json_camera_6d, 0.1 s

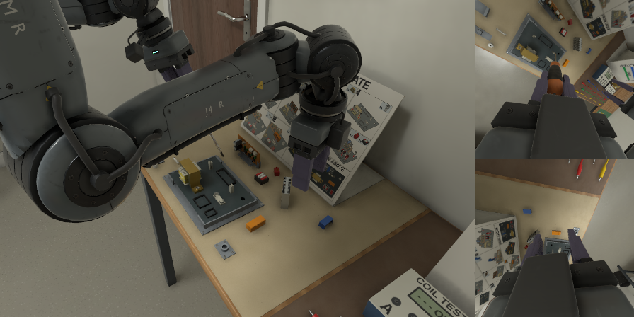R 125 24 600, 0 78 63, -61 50 -62, 52. L -105 -138 734, 38 77 51, 81 -1 -59, 28. Base. Camera 630, 0 -78 -63
{"right": {"position": [0.125, 0.024, 0.600], "rotation": [0.793, 0.387, -0.470, -0.609, 0.499, -0.617], "gripper": 0.052}, "left": {"position": [-0.105, -0.138, 0.734], "rotation": [0.447, -0.636, 0.629, 0.808, -0.014, -0.588], "gripper": 0.028}, "base": [0.000, 0.000, 0.000]}

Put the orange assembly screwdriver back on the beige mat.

{"right": {"position": [0.125, 0.024, 0.600], "rotation": [0.793, 0.387, -0.470, -0.609, 0.499, -0.617], "gripper": 0.052}, "left": {"position": [-0.091, -0.126, 0.727], "rotation": [0.432, -0.666, 0.608, 0.751, -0.108, -0.652], "gripper": 0.000}, "base": [0.000, 0.000, 0.000]}
